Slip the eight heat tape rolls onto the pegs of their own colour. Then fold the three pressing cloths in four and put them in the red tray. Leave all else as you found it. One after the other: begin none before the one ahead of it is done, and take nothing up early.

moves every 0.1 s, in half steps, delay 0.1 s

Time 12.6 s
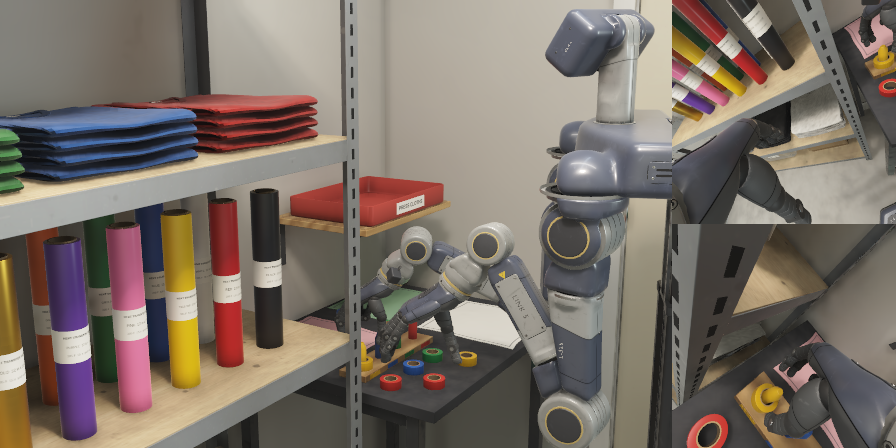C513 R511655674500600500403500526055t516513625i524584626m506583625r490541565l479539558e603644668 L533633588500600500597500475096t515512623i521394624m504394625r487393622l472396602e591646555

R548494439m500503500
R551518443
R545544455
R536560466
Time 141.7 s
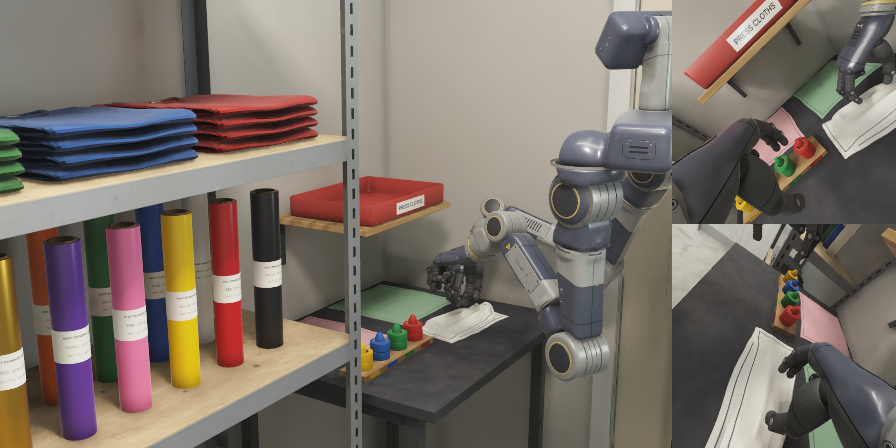C513 R578663758500600500416500446046t515517624i524578625m506579625r490540566l479540559e655638733 L560641700486598515567521429068t515495624i524412625m506412625r490460567l479461560e610646619

R515500517500532500500t500507500i500496500m500496500r500500499
R515500515500532500500t499494501i500503500m500502501r500500501l500500501
R513502515502532500500i500502500
R509504515502534500500
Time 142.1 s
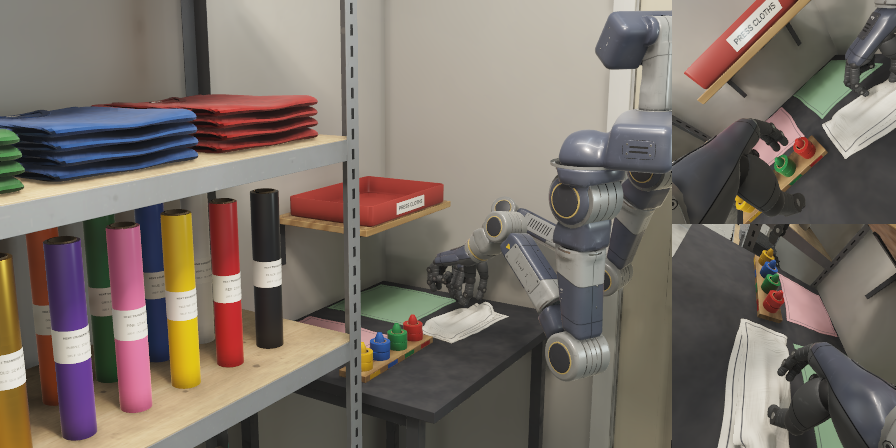C513 R581663762500600500405500467045t515517624i523578625m506578625r490541566l479539559e659641729 L560641700486598515567521429068t515495624i524412625m506412625r490460567l479461560e610646619

R511506513500534500500
R513506511500532500500
R513504513500532500500
R513504513502532502500
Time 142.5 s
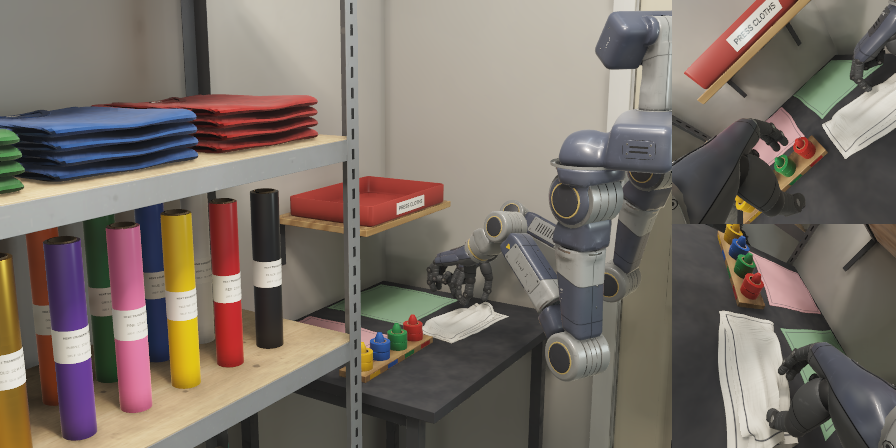C513 R583665766500600500400500492047t514516624i524578625m506578625r490541566l479539560e662643724 L560641700486598515567521429068t515495624i524412625m506412625r490460567l479461560e610646619

R513504515502532502500
R513504515500532500500
R513506513500532500500
R513506513500532500500
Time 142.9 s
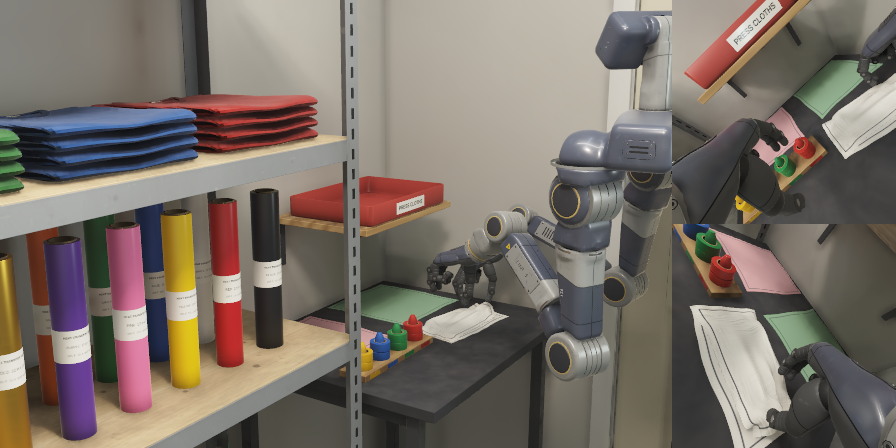C513 R586666769499600500401499517047t514516624i524578625m506578625r490541566l479539560e665644719 L560641700486598515567521429068t515495624i524412625m506412625r490460567l479461560e610646619

R513506515500532500500
R511506515502532500500
R509522509502524500500
R506536506500516500500
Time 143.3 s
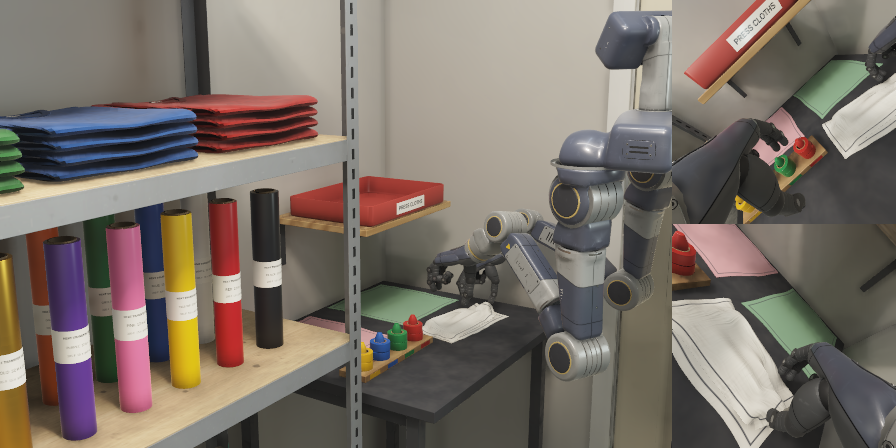C513 R588669772499600501408499538047t514516624i524578625m506578625r490541566l479539560e666645716 L560641700486598515567521429068t515495624i524412625m506412625r490460567l479461560e610646619

R504542502500510500500
R502534500
R502520498
hold
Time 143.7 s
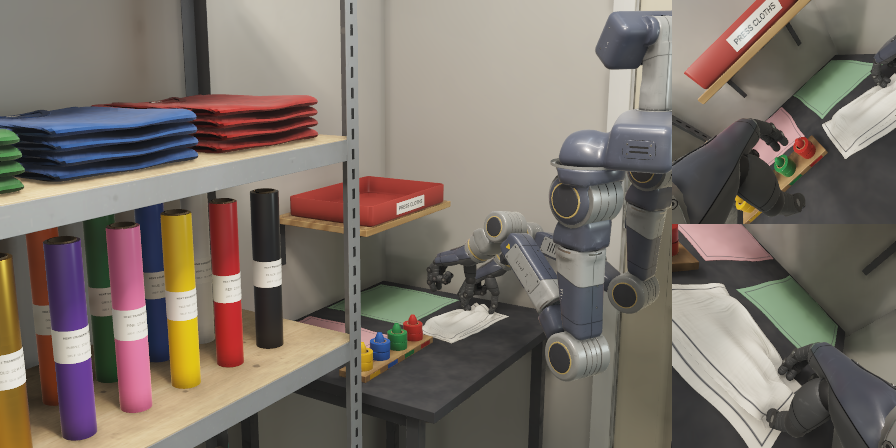C513 R589676773499600501409499542048t514515624i524578625m506578625r490541566l479539560e668646713 L560641700486598515567521429068t515495624i524412625m506412625r490460567l479461560e610646619

Rt501500500
hold
Rt500493500
Rt498487501
Rt497485501
Rt498485500
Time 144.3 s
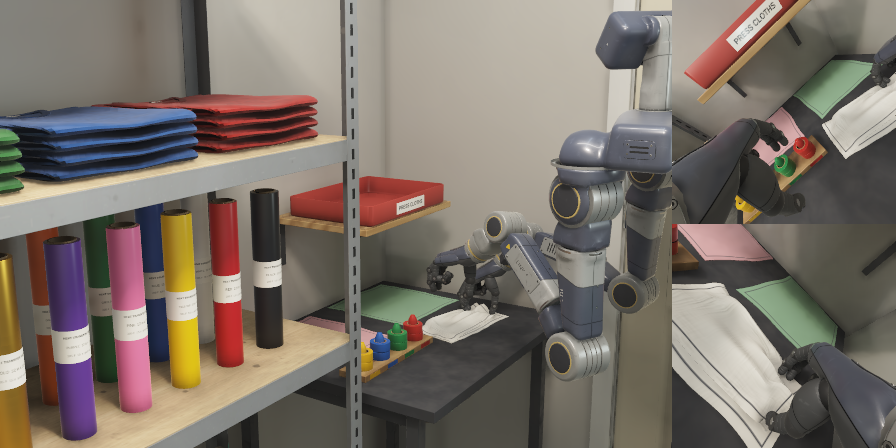C513 R588675773499600501409499542055t513508625i524578625m506578625r490541566l479539560e668646713 L560641700486598515567521429068t515495624i524412625m506412625r490460567l479461560e610646619

Rt498483498
Rt498484497
Rt498486497
hold
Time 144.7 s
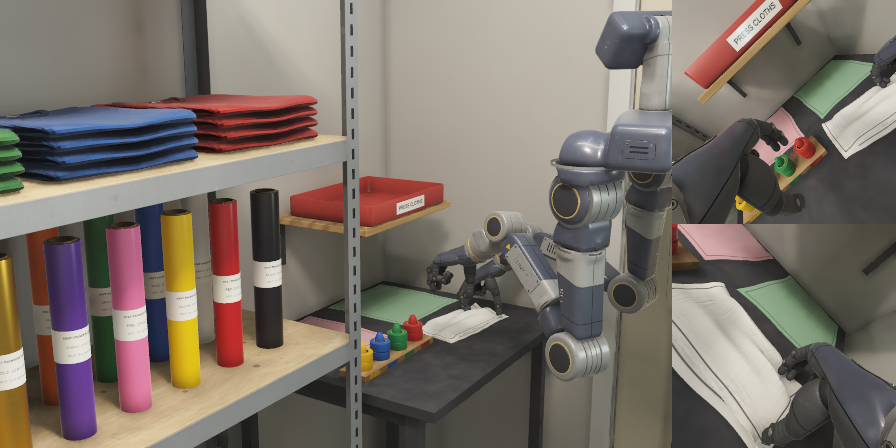C513 R588676773499600501409499542072t511491623i524578625m506579625r490541566l479539560e668646713 L560641700486598515567521429068t515495624i524412625m506412625r490460567l479461560e610646619

hold
hold
R502490498
R504476498
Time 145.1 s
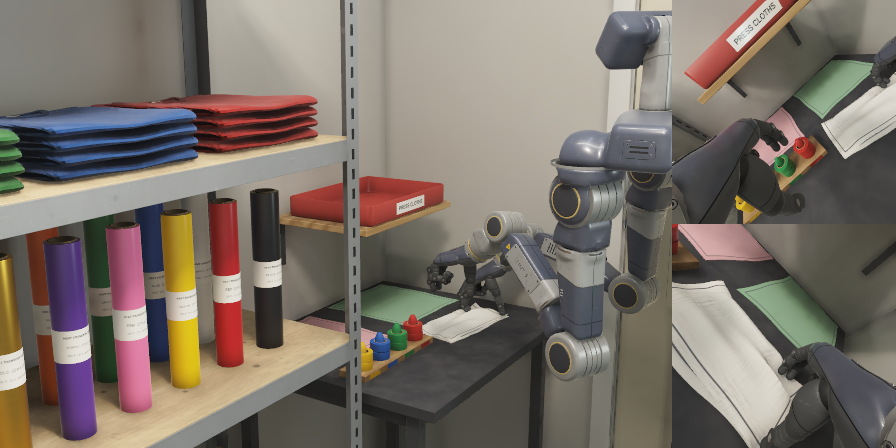C513 R589675773499600501409499542077t510487622i524579625m506579625r490541566l479539560e668646713 L560641700486598515567521429068t515495624i524412625m506412625r490460567l479461560e610646619

R502466500
R500466500
R500480498
R500492498
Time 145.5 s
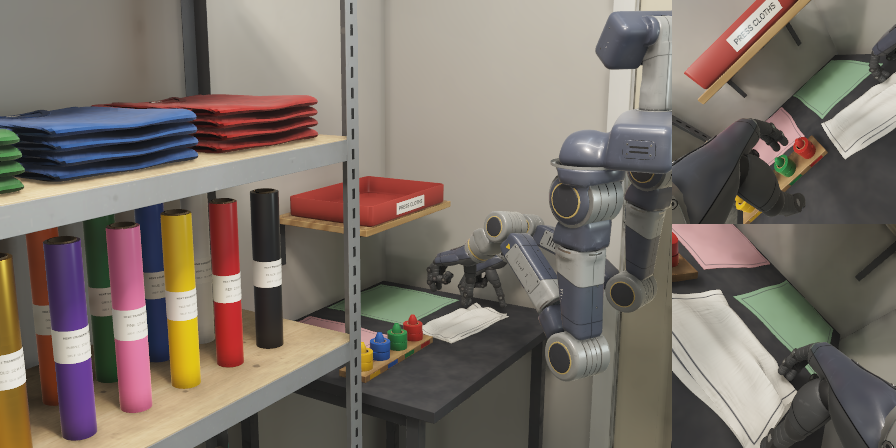C513 R589669773499600501409499542077t510487622i524579625m506579625r490541566l479539560e667645715 L560641700486598515567521429068t515495624i524412625m506412625r490460567l479461560e610646619

hold
hold
R498496494500492500500t504511502i500513500m500513500
R495494490500484500500t505515502
R493494486500476500500
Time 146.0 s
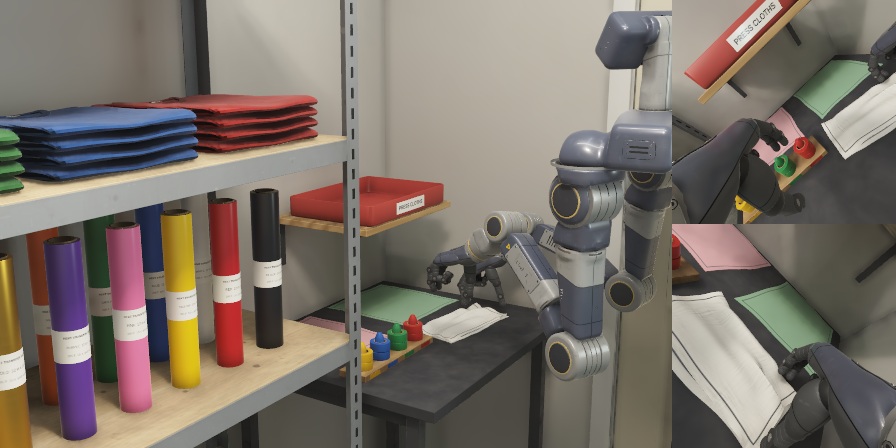C513 R588669772499600501408499538078t512493624i524586625m506586625r490541566l479539560e666645716 L560641700486598515567521429068t515495624i524412625m506412625r490460567l479461560e610646619

R491494483500470500500
R491492483500466500500
R491490483500466500500
R489490483500468500500
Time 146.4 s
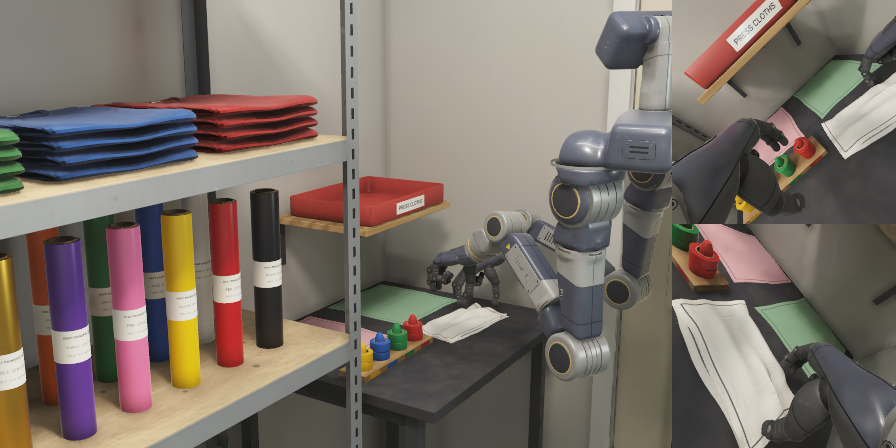C513 R586668769500600501401499516074t515502624i524591625m506591625r490541566l479539560e665644719 L560641700486598515567521429068t515495624i524412625m506412625r490460567l479461560e610646619

R487490483500468500500
R491492483498466498500
R493492482500466500500
R491496483500468500500
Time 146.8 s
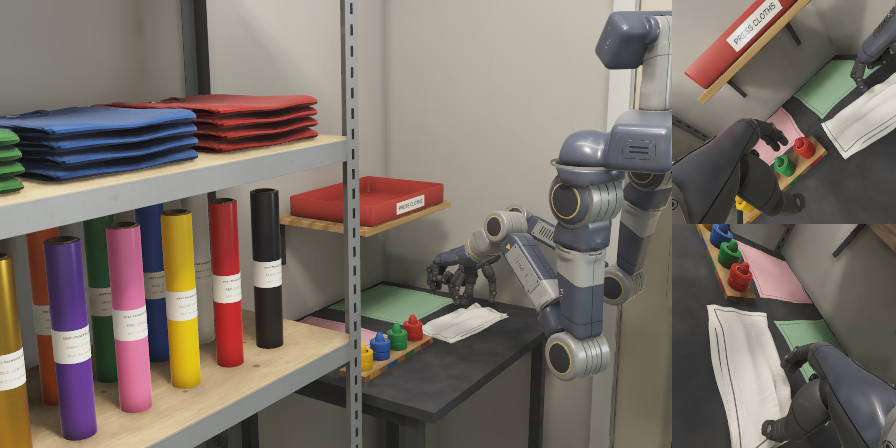C513 R584666766500600500400500491074t515502624i524591625m506591625r490541566l479539560e662643724 L560641700486598515567521429068t515495624i524412625m506412625r490460567l479461560e610646619

R489498481500468500500
R487498481500468500500
R489502481500468500500
R487502481500468500500
